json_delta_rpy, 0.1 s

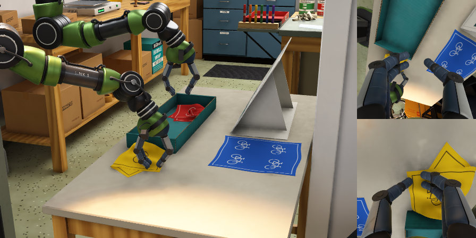R 496 84 22, -2 -1 -100, -99 -16 2, 16, tips 0 -16 144, 12 16 145, -12 16 145. L 509 283 187, -2 -1 -100, 93 37 -2, 30, tips 0 24 146, 12 -23 146, -12 -23 147. Base. Camera 1006 -1127 621, -32 89 -34, 94 33 -1

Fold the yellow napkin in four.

{"right": {"position": {"x": 0.2, "y": -0.1, "z": -0.8}, "grip": 0.19}}
